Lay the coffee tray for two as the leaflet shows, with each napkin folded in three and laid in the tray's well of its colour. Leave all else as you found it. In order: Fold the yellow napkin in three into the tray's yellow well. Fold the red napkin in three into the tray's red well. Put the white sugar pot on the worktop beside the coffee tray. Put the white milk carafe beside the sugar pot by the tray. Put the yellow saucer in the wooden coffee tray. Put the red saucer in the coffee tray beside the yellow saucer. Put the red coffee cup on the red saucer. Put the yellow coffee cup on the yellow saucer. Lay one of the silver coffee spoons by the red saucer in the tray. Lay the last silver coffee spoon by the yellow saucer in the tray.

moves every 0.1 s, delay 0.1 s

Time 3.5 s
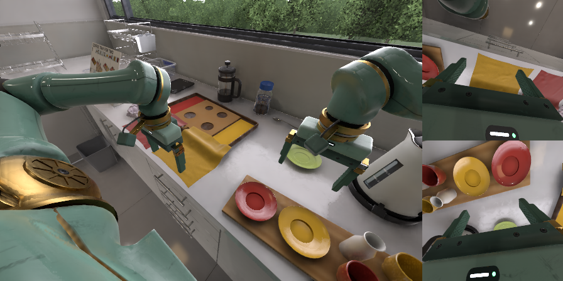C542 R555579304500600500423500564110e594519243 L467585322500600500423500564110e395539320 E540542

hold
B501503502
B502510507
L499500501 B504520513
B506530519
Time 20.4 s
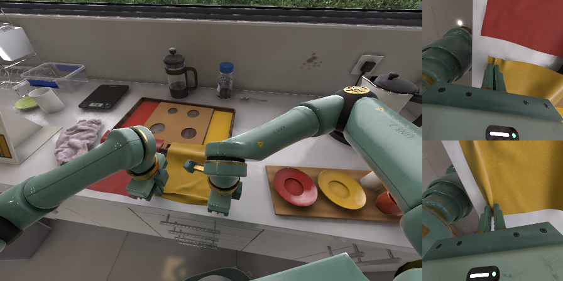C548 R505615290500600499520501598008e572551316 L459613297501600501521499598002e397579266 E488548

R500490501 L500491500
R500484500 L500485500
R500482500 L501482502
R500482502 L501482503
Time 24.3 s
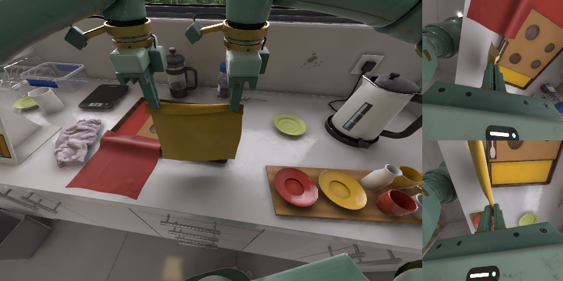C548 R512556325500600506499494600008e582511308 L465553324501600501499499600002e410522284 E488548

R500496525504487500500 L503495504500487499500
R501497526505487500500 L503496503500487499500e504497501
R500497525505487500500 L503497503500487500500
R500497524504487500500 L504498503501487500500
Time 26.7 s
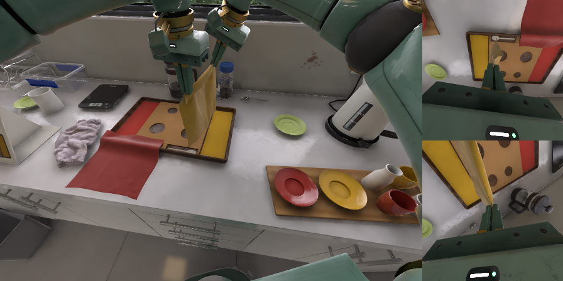C548 R499554381467592521413462532002e562519315 L484553338503600508406500535002e429512287 E488548

R494501509502491502500 L509501504501490500500
R496501505501494502500 L507501503501493500500
R498499502501497501500
hold
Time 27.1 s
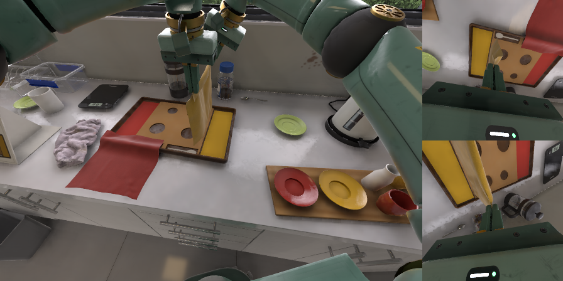C548 R497555386461591517411458520002e555521315 L488553340501600509402499521002e435512287 E488548

R500499500
hold
hold
hold
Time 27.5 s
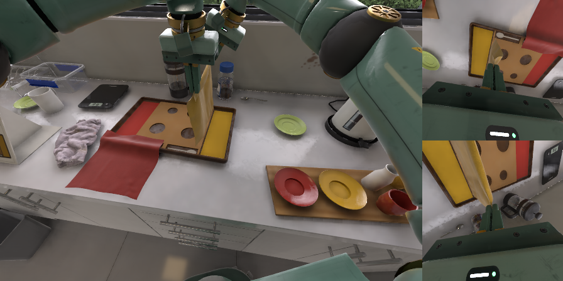C548 R497555386461590518411458519002e554521315 L488553340501600509402499521002e435512287 E488548

hold
R500498499
L500499498
hold
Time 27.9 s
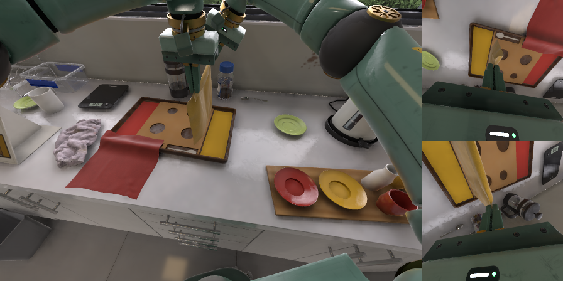C548 R497555386461590518411458519002e554521315 L488553340501600509402499521002e435512287 E488548

R500499499 L500499499
hold
hold
hold
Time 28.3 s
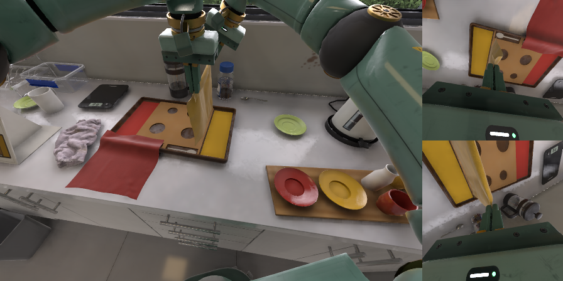C548 R496555386461590518411458519002e554520315 L488553340501600509402499521002e435512287 E488548

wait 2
R498501500 L499502500
R497503500 L498506500
R496506501 L497509501
R496508502 L498511501
R497508502 L499511501
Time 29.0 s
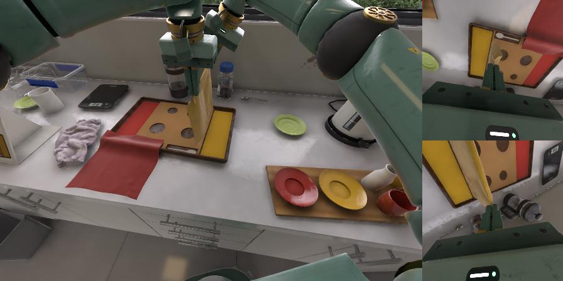C548 R495556386461590518411458519002e553521315 L487556340501600509402500521002e434513287 E488548

R500508501 L501510500
R506507498 L506509499
R511507497 L511507498
R514505497 L514505497
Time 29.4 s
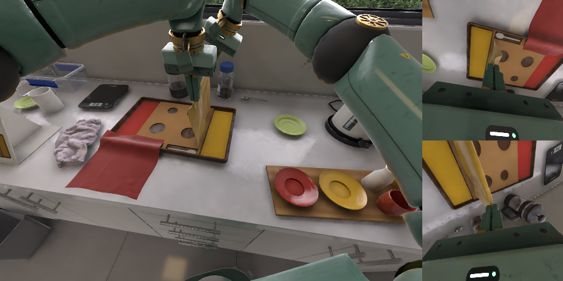C548 R496560387461590518411458519002e554523316 L488560341501600509402500521002e434516288 E488548

R514504496 L513503496
R513502496 L512502496
R513502495 L513502495
R514503495 L513502496
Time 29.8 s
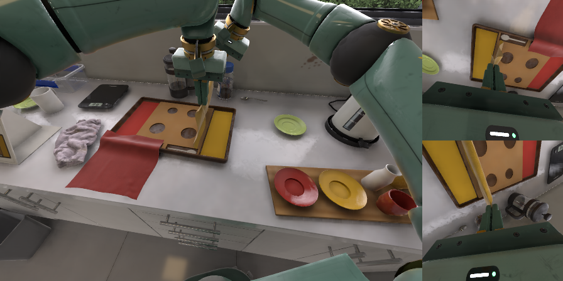C548 R501562386461590518411458519002e562524316 L494562340501600509402499521002e438516289 E488548

R513503496 L513503497
R512503497 L512504497
R511504497 L511505497
R508504497 L509504498
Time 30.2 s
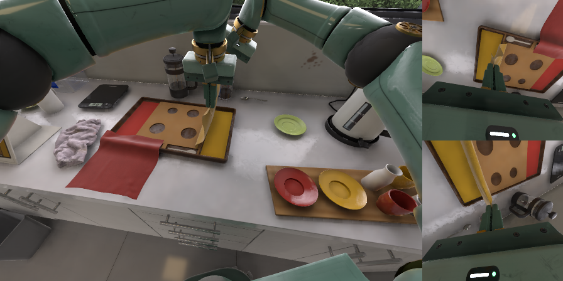C548 R507564384461590518411458519002e569525316 L499564338501600509402499521002e442517289 E488548

R506502498 L506502499
L503501499
hold
hold
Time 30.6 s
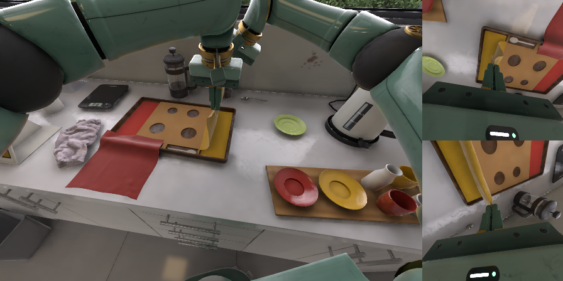C548 R509565384461590518411458519002e572526315 L502565338501600509402499521002e444518289 E488548

hold
hold
hold
hold
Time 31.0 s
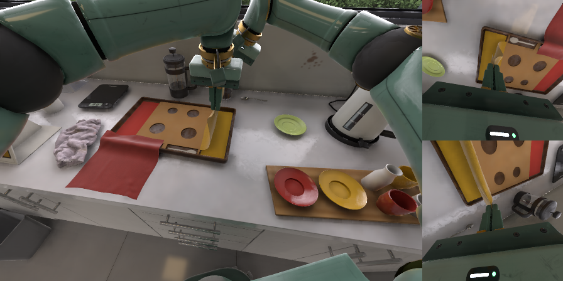C548 R509565384461590518411458519002e572526315 L502565338501600509402499521002e444518289 E488548

hold
R501500499 L501499499
R503500499 L503499498
R505500499 L505500497
R507500498 L506501497
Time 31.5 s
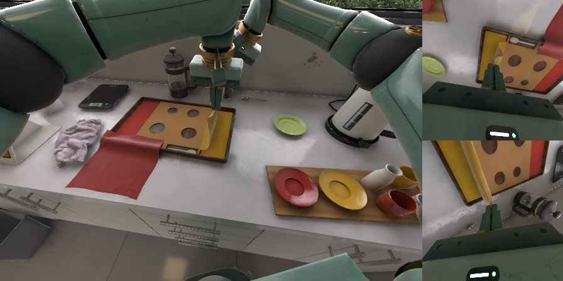C548 R510565384461590518411458519002e573526315 L502565338501600509402499521002e444518289 E488548

R508501498 L507501498
R507501498 L507500498
R506500498 L506500498
R504500498 L503500498
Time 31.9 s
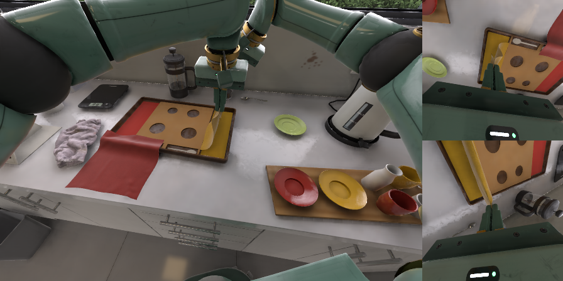C548 R513566383461590518411458519002e576527314 L505566337501600509402499521002e447518289 E488548

L501500499
hold
hold
hold
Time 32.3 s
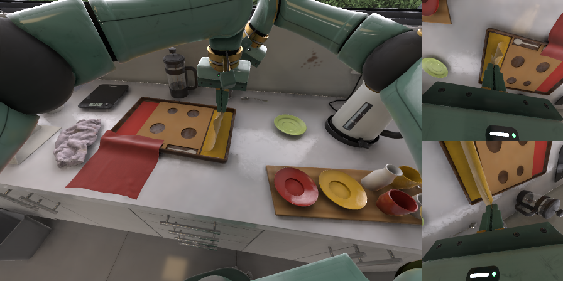C548 R514566383461590518411458519002e577527314 L506566337501600509402499521002e447518289 E488548

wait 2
R499501499 L499502499
R498504499 L498505500
R497507500 L497507500
R498509500 L497509500
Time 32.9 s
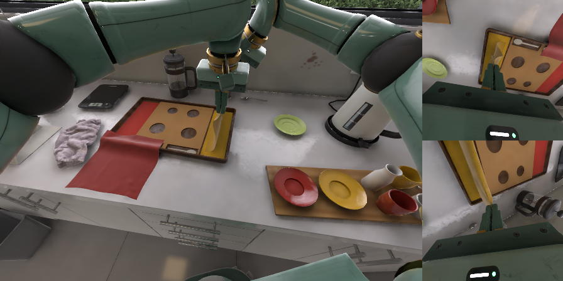C548 R513567383461590518411458519002e577527314 L506568337501600509402499521002e447519289 E488548

R499510500 L498511499
R500510500 L500512499
R503510499 L503511499
R505511498 L505510498
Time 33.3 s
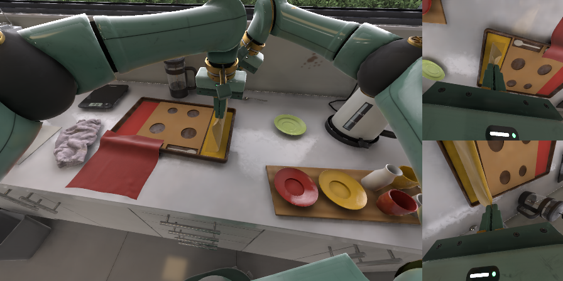C548 R513572383461590518411458519002e577529315 L505572337501600509402499521002e445521290 E488548

R507511497 L507510498
R507510497 L508510498
R505511498 L505510498
R504512499 L502511499
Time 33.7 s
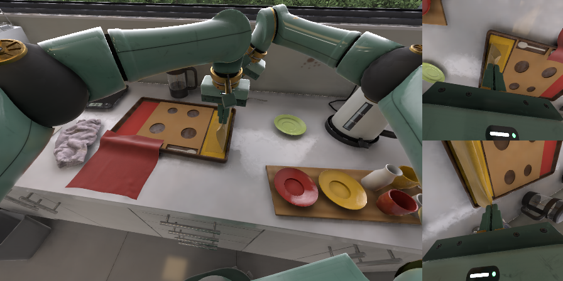C548 R516577382461590518411458519002e580532314 L508577337501600509402499521002e448524290 E488548

R501511500 L500512499
R499510500 L500512499
R496510500 L497510500
R494510500 L494509501
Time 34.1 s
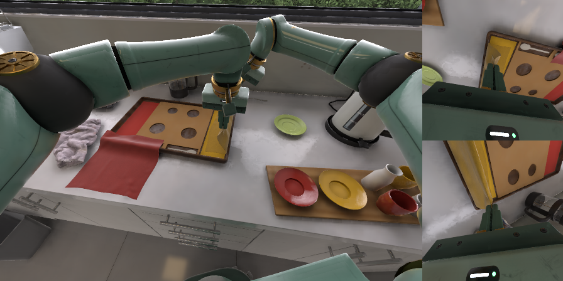C548 R516582383461590517411458519002e581535314 L508582337501600509402499521002e447527291 E488548

R492509501 L491509502
R490508502 L489509502
R490508502 L490508501
R490508501 L491508501
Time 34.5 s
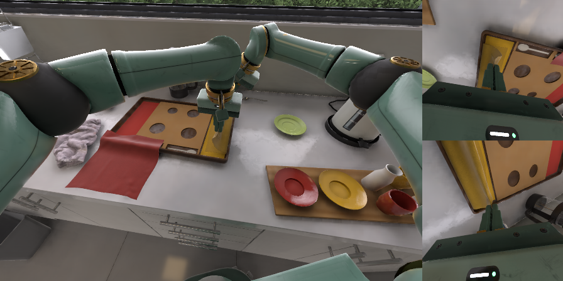C548 R512586383461590517411458519002e578537315 L504586337501600509402499521002e444529291 E488548

R491508501 L491508502
R490509501 L491508501
R491508502 L491507501
R492507502 L491507501
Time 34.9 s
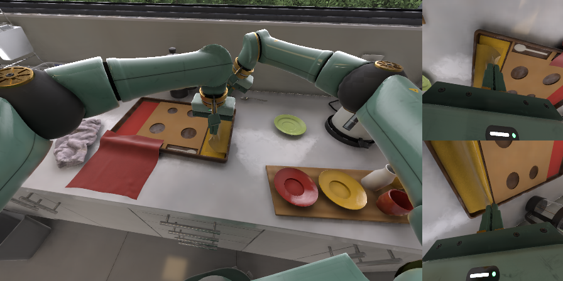C548 R508590384461590517411458519002e574539316 L500590338501600509402499521002e441532292 E488548

R493505500 L493506501
R496503500 L496504500
R498501500 L498501499
hold
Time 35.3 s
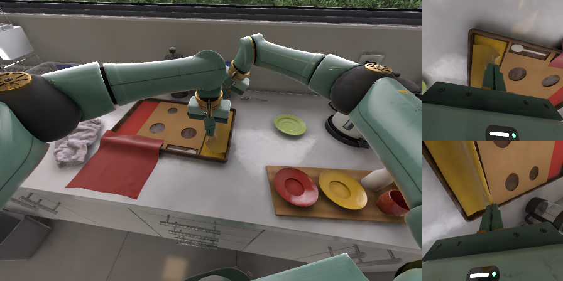C548 R506592385461590518411458519002e571540317 L498592339501600509402500521002e438533292 E488548

hold
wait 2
R499500499 L499501500
R498501499 L498503500
R496503499 L495505500
